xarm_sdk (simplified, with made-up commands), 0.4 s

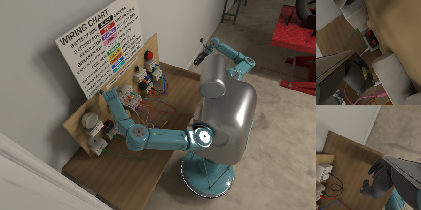R 392 -458 967, 44 80 -41, 9 -49 -87, 10, tips 17 29 107, 18 65 108, 7 43 74. L 608 209 1029, 19 -72 -67, 13 -66 74, 1, tips 18 -35 106, 19 -56 107, 7 -45 62. Base. Camera 15 678 1927, 35 -52 -78, -87 -49 -6
right.set_servo_cartesian([392.0, -457.6, 967.1, -115.3, -16.7, -21.3])
right.set_gripper_position(90)
right.move_thumb(17.5, 29.1, 106.5)
right.move_index(17.7, 65.1, 107.7)
right.move_middle(6.6, 43.2, 74.3)
left.set_servo_cartesian([607.7, 208.8, 1029.0, 132.1, -1.7, 13.5])
left.set_gripper_position(7)
left.move_thumb(17.6, -34.7, 105.9)
left.move_index(18.6, -56.0, 107.5)
left.move_middle(6.8, -44.9, 62.3)
base.move(0.0, 0.0, 0.0)

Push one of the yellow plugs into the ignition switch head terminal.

right.set_servo_cartesian([392.5, -457.5, 966.9, -115.3, -16.7, -21.3])
right.set_gripper_position(91)
right.move_thumb(18.1, 28.6, 106.1)
right.move_index(17.4, 65.5, 107.6)
right.move_middle(6.6, 43.3, 73.7)
left.set_servo_cartesian([612.4, 209.7, 1028.4, 132.1, -1.8, 13.6])
left.set_gripper_position(0)
left.move_thumb(19.8, -46.7, 100.4)
left.move_index(21.1, -44.1, 100.0)
left.move_middle(6.8, -45.0, 62.2)
base.move(0.1, 0.0, 0.0)
